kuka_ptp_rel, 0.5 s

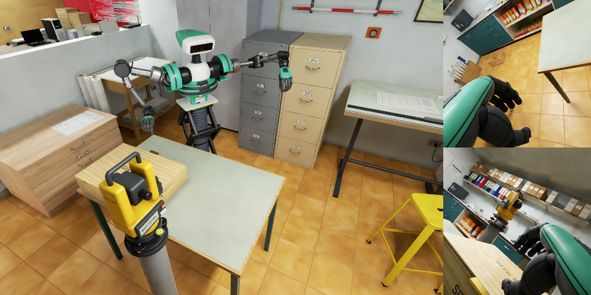R joints 30 120 -122 140 -84 -89 157, 182 -446 1024, 72 -26 -64, 60 -22 77, 53, tips 15 13 124, 21 81 125, 4 81 126, -13 82 122, -27 84 109. L joints 58 86 -34 99 102 -75 -15, 455 409 1217, 3 -2 -100, -88 47 -3, 41, tips 15 -19 124, 21 -74 125, 4 -75 125, -12 -75 122, -28 -78 109. Torso joints 357. Base. Camera 1561 -762 1862, -69 43 -59, 53 85 -1

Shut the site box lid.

END
